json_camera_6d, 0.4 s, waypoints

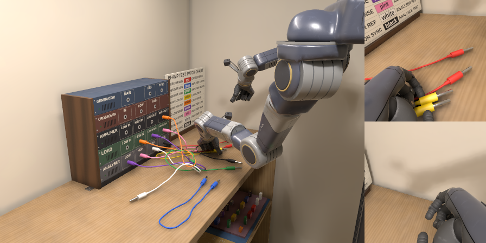R 245 -91 1371, -35 79 50, 58 -24 78, 12, tips 17 28 107, 17 66 108, 7 44 74, -10 41 66, -21 39 59. L 153 135 1276, 42 82 39, 31 27 -91, 12, tips 18 -28 107, 18 -64 107, 7 -45 63, -10 -43 56, -22 -42 51. Base. Camera 1311, -1 -96 -28
{"right": {"position": [0.245, -0.091, 1.371], "rotation": [-0.736, -0.562, 0.378, 0.581, -0.236, 0.779], "gripper": 0.012, "thumb": [0.017, 0.028, 0.107], "index": [0.017, 0.066, 0.108], "middle": [0.007, 0.044, 0.074], "ring": [-0.010, 0.041, 0.066], "little": [-0.021, 0.039, 0.059]}, "left": {"position": [0.153, 0.135, 1.276], "rotation": [0.850, -0.508, 0.140, 0.313, 0.273, -0.910], "gripper": 0.012, "thumb": [0.018, -0.028, 0.107], "index": [0.018, -0.064, 0.107], "middle": [0.007, -0.045, 0.063], "ring": [-0.010, -0.043, 0.056], "little": [-0.022, -0.042, 0.051]}, "base": [0.000, 0.000, 0.000]}

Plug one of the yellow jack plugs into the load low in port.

{"right": {"position": [0.245, -0.091, 1.371], "rotation": [-0.736, -0.562, 0.378, 0.581, -0.236, 0.779], "gripper": 0.013, "thumb": [0.017, 0.027, 0.106], "index": [0.017, 0.066, 0.108], "middle": [0.006, 0.044, 0.073], "ring": [-0.010, 0.041, 0.066], "little": [-0.021, 0.039, 0.059]}, "left": {"position": [0.153, 0.135, 1.276], "rotation": [0.850, -0.509, 0.140, 0.313, 0.271, -0.910], "gripper": 0.000, "thumb": [0.020, -0.046, 0.098], "index": [0.021, -0.049, 0.099], "middle": [0.007, -0.044, 0.063], "ring": [-0.010, -0.043, 0.056], "little": [-0.021, -0.042, 0.051]}, "base": [0.000, 0.000, 0.000]}
